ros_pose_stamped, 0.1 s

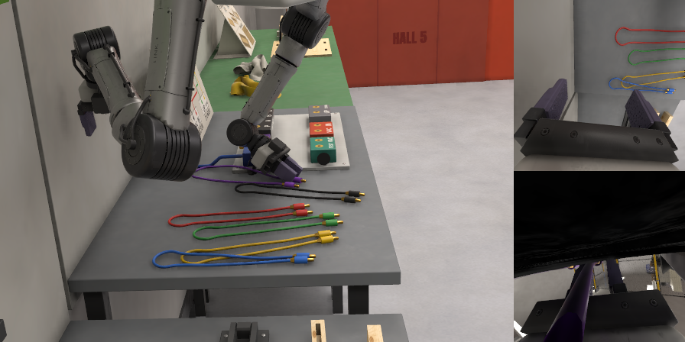R 224 -263 23, -82 -13 -56, 16 -99 0, 24. L 308 223 274, 13 -20 -97, -86 -51 -1, 94. Base. Camera -772 1081 665, 60 -72 -35, -78 -62 -6
right_pose: {position: {x: 0.2235, y: -0.2626, z: 0.0226}, orientation: {x: 0.879, y: 0.069, z: -0.470, w: 0.036}}
right_gripper: {position: 0.0239}
left_pose: {position: {x: 0.3076, y: 0.2226, z: 0.2745}, orientation: {x: 0.861, y: -0.494, z: 0.109, w: 0.055}}
left_gripper: {position: 0.0940}
base: {forward: 0.0000, left: 0.0000, turn_left: 0.000}

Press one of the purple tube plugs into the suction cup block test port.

right_pose: {position: {x: 0.2225, y: -0.2629, z: 0.0235}, orientation: {x: 0.879, y: 0.069, z: -0.470, w: 0.036}}
right_gripper: {position: 0.0000}
left_pose: {position: {x: 0.3078, y: 0.2227, z: 0.2745}, orientation: {x: 0.861, y: -0.494, z: 0.109, w: 0.055}}
base: {forward: -0.0001, left: 0.0002, turn_left: 0.000}
